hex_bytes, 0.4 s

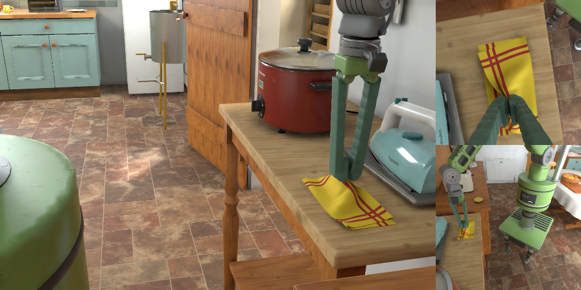R 246 351 782, 0 100 1, -98 0 -17, 0. Camera 1287, 0 36 93, 100 -1 0

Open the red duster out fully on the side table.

7EEA3C6DF7F480C7BBFAC
